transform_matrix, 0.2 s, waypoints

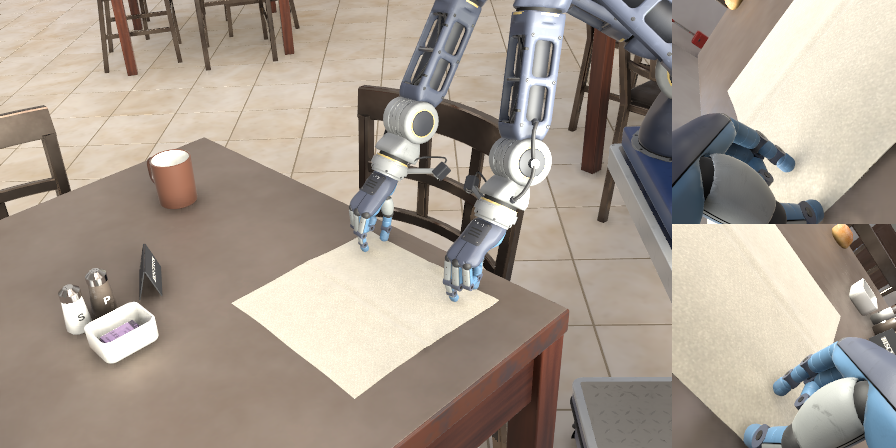R 738 6 773, 1 1 -100, 70 72 2, 18, tips 13 18 105, 13 61 106, 5 36 62, -8 33 56. L 593 152 773, 1 2 -100, -70 -71 -2, 18, tips 13 -18 104, 13 -61 105, 5 -36 62, -8 -33 55. Camera 656 1148 1501, 11 -85 -52, -99 -8 -8
right matrix: -0.715 0.699 0.015 0.738 0.699 0.715 0.014 0.006 -0.001 0.020 -1.000 0.773; gripper: 0.018; thumb: 0.013 0.018 0.105; index: 0.013 0.061 0.106; middle: 0.005 0.036 0.062; ring: -0.008 0.033 0.056
left matrix: 0.713 -0.701 0.011 0.593 -0.701 -0.713 0.017 0.152 -0.004 -0.020 -1.000 0.773; gripper: 0.018; thumb: 0.013 -0.018 0.104; index: 0.013 -0.061 0.105; middle: 0.005 -0.036 0.062; ring: -0.008 -0.033 0.055

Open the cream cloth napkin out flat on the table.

right matrix: -0.705 0.709 0.011 0.738 0.709 0.705 0.007 0.006 -0.002 0.013 -1.000 0.771; gripper: 0.010; thumb: 0.013 0.023 0.105; index: 0.013 0.055 0.106; middle: 0.005 0.036 0.061; ring: -0.009 0.033 0.055
left matrix: 0.706 -0.709 0.006 0.593 -0.709 -0.706 0.007 0.152 0.000 -0.009 -1.000 0.770; gripper: 0.012; thumb: 0.013 -0.022 0.105; index: 0.013 -0.056 0.105; middle: 0.005 -0.037 0.061; ring: -0.008 -0.034 0.055
